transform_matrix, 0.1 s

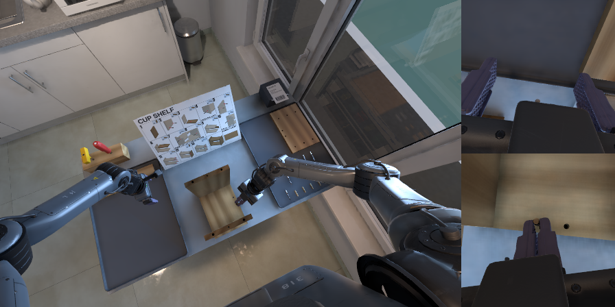R 272 -92 46, -15 56 -82, 96 27 1, 6. L 469 249 87, 0 -1 -100, 100 -1 0, 94. Base. Camera 209 -21 965, 30 -13 -94, -40 -92 0
right matrix: -0.221 0.964 -0.150 0.272 0.787 0.267 0.556 -0.092 0.576 0.005 -0.817 0.046; gripper: 0.006
left matrix: 0.010 1.000 0.003 0.469 1.000 -0.010 -0.008 0.249 -0.008 0.003 -1.000 0.087; gripper: 0.094
base: 0.000 0.000 0.000

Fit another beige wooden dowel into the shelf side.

right matrix: -0.221 0.964 -0.150 0.273 0.787 0.267 0.556 -0.092 0.576 0.005 -0.817 0.045; gripper: 0.004
